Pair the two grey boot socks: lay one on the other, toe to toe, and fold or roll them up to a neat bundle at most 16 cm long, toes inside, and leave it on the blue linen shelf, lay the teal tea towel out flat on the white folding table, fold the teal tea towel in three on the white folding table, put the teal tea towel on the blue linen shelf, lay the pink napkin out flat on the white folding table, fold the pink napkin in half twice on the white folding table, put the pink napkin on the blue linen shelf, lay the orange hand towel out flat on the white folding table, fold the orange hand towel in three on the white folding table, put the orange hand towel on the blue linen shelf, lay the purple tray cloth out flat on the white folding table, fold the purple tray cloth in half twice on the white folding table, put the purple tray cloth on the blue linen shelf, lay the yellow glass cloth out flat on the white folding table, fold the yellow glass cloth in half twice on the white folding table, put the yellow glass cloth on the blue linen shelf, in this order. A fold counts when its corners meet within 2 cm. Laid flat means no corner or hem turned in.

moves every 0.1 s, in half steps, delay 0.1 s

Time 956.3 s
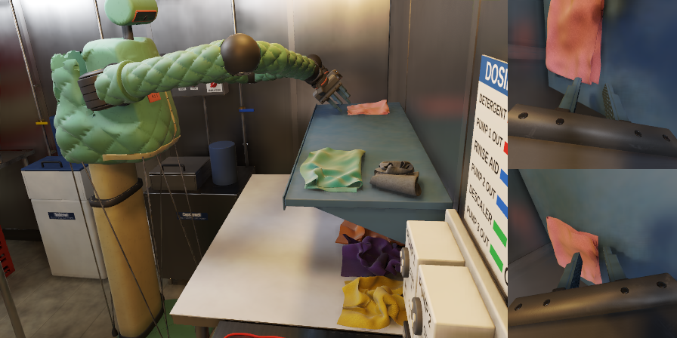C520 R586587664568573506426568503036e483519556 L593587699560571463436570531036e488564822

R480462499 L483466504
R483464499502500501503 L486466504500500500504
R486472498 L489470501
R491480498500500500500 L493480499
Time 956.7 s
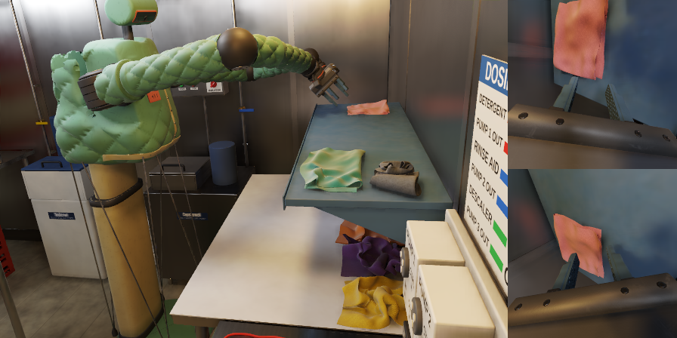C520 R582580664567574506426567503046e481514554 L590580701560571463436570530046e487562824

R496488499 L496488499
hold
hold
hold
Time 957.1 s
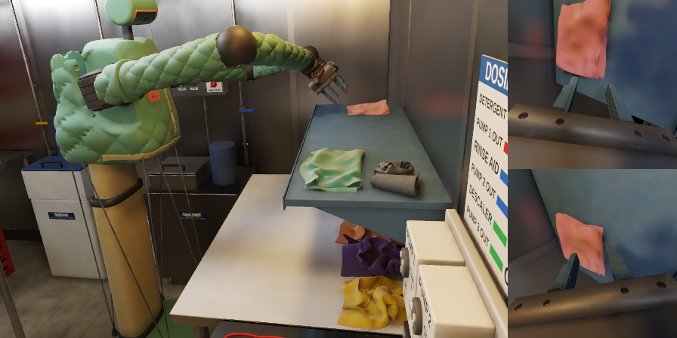C520 R582578665567574506426567503046e481513554 L590579701560571463436570530046e487561824

hold
hold
R495496496
R495496496 L494496498
hold
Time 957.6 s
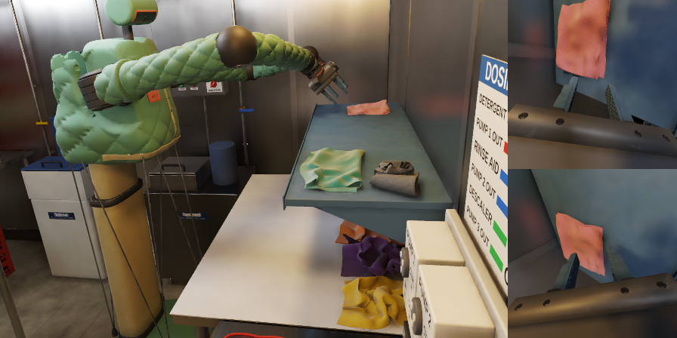C520 R582578664567574506426567503046e481513554 L590579701560571463436570530046e487561824

L497496497
hold
hold
B498499500
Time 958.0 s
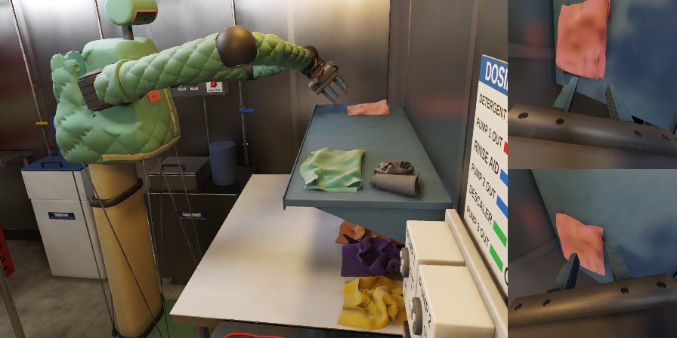C520 R582578664567574506426567503046e481513553 L590579701560571463436570530046e487561824

B490496500
B479493499
B468489499
B458486498
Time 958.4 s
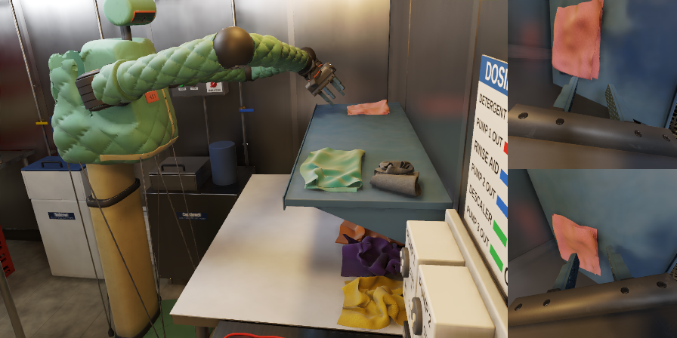C520 R577580664567574506426567503046e476513553 L585580701559571463435570530046e482561824

B450484498
R485492495 B443482497
B439480497
B438479498
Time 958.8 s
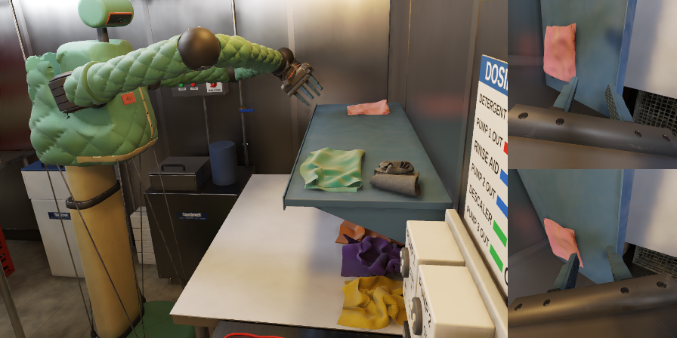C520 R550577662568573506426568504046e453512550 L558578698560571463436570531046e460560823

B439478499
B442479500
B446480500
B455483500
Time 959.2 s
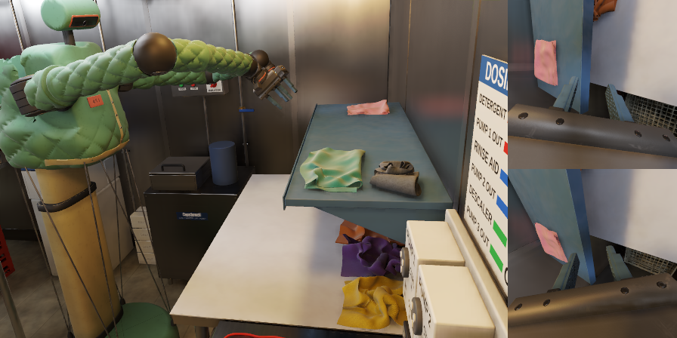C520 R524578660567574505426567504046e425513551 L532579697560571463436570531046e434561821

B462486500
B472489499
B483493499
hold
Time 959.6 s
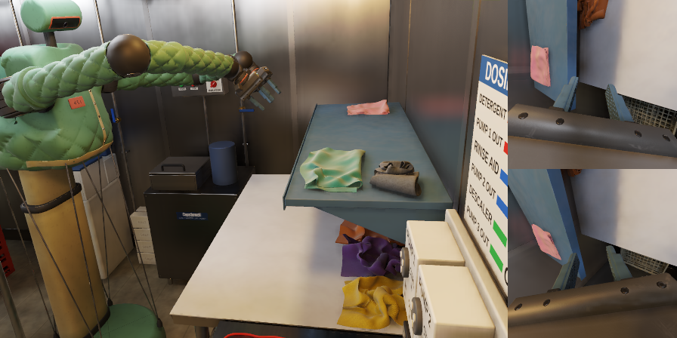C520 R508578659568573505426567504046e407514550 L516578695560571462436570531046e417561820

hold
hold
hold
hold
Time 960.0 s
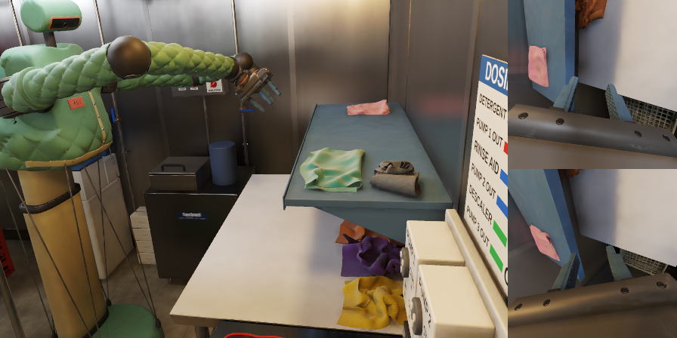C520 R509580659567574505426567504046e406514550 L517580695559571462436570531046e415561819

hold
hold
hold
hold
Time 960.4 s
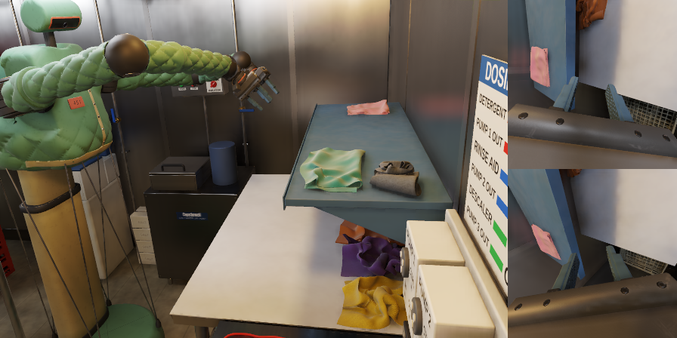C520 R507578659568573505426568504046e405513549 L515578695560571462436570531046e414561820

hold
R498498499
R494500498 L494500498
R491508498e508524509 L491506498e508520491
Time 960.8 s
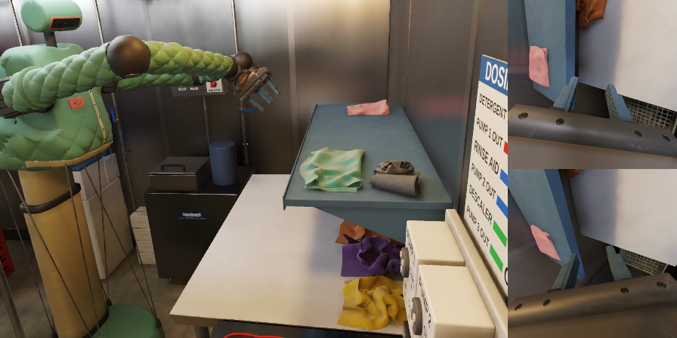C520 R508579659567574505426567504046e405513549 L516579695559571462436570531046e415561820

R493518499e508538512 L491516498e508532491
R496528499e508546512 L496528499e509542489
R498534499e508550512 L498536499e508544491
R500542497e509554511 L500544497e508546491
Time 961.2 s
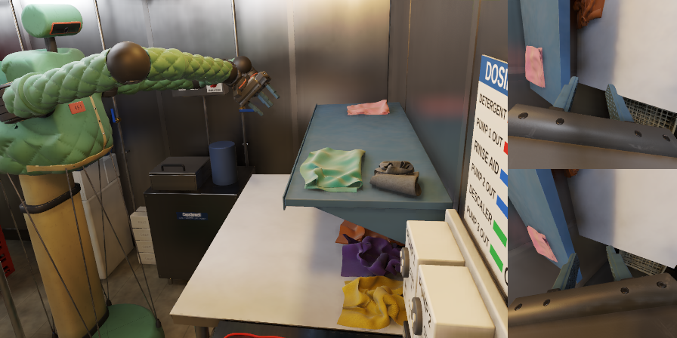C520 R507584659567574505426567504046e405518549 L516584695559571462436570531046e414566820

R497548497e509558511 L498546499e506548492
R496542499e509554511 L496540499e506548492
R496534499e508550512 L494532498e508544491
R496530499e508548512 L494532498e508544491
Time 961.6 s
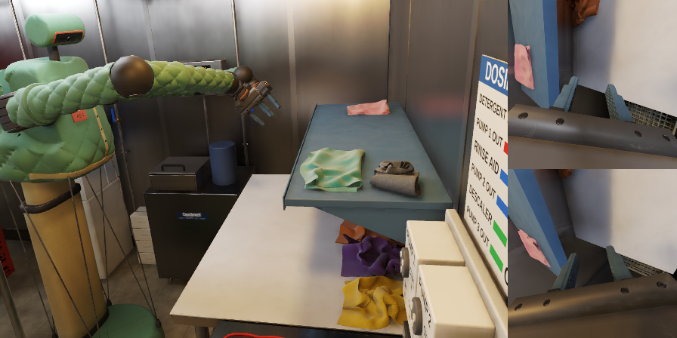C520 R508594659567574505426567504046e406527549 L516595695559571462436570531046e414575820

R494532498e508548512 L496530499e508544491
R496532499e508548512 L498530499e508542491
R497534497e508550512 L498532499e509544489
R498536499e508552512 L497536497e508546491
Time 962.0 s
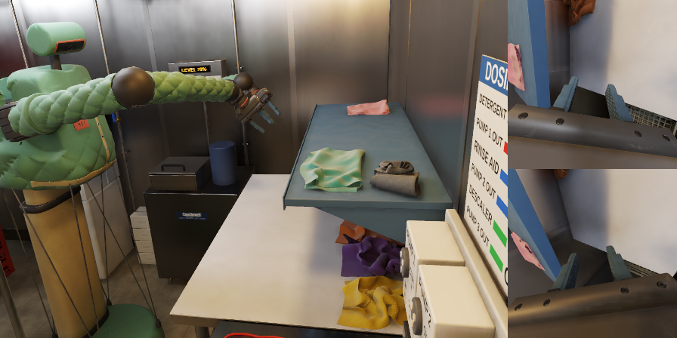C520 R507602659567574505426567504046e406535549 L516602695559571462436570531046e414583820

R497536497e507554511 L497538497e508548491
R496538499e507554511 L497538497e508548491
R496540499e508556512 L496540499e506550492
R496542499e509556511 L496540499e506552492
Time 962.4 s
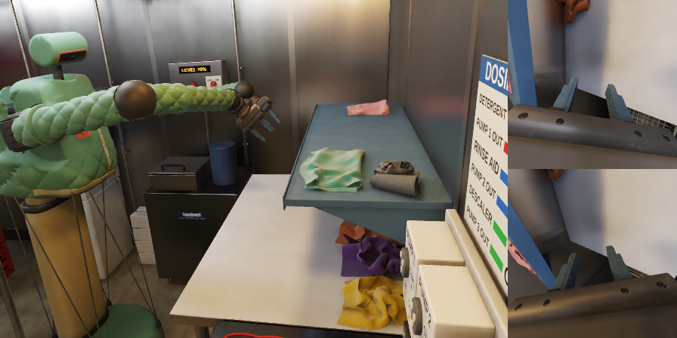C520 R507611659567574505426567504046e406544549 L516612695559571462436570531046e414591820

R497534497e508550509 L496534499e508546491
R497532497e507548511 L497532497e508542491
R496536499e508554512 L497536497e508548491
R497540500e508554512 L498538499e506550492
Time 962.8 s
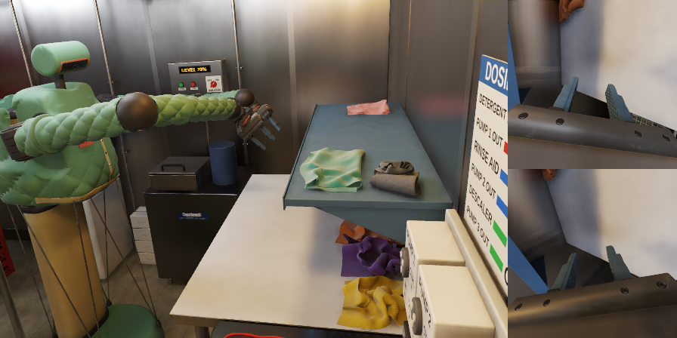C520 R507620659567574505426567504046e406553549 L516620695559571462436570531046e414600820

R498540499e508554512 L497540500e506550492
R498538499e508554509 L496538499e506548492
R496534499e508552509 L497536497e508546491
R496534499e508550509 L497534497e508544491
